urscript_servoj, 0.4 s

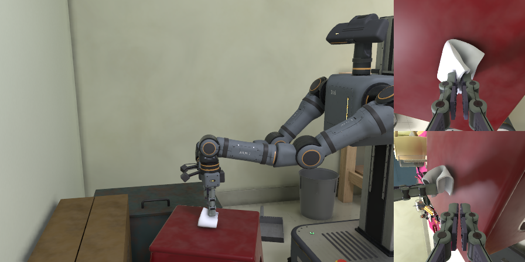R joints 35 5 58 61 -88 5, 613 -65 485, 9 84 -54, -6 -54 -84, 2. L joints 51 -16 47 -10 -101 11, 625 71 485, -2 1 -100, 0 -100 -1, 5. Torso joints 325. Camera 849 1176 1007, -16 -97 -21, -99 16 -2
servoj([0.6172, 0.0788, 1.0076, 1.0602, -1.5401, 0.0793]) # right
rq_move(249) # right
servoj([0.8925, -0.2777, 0.8260, -0.1808, -1.7568, 0.1892]) # left
rq_move(244) # left
set_torso([0.325])

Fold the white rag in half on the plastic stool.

rq_move(240) # right
servoj([0.8362, -0.2119, 0.9916, -0.0477, -1.8187, 0.1432]) # left
rq_move(248) # left
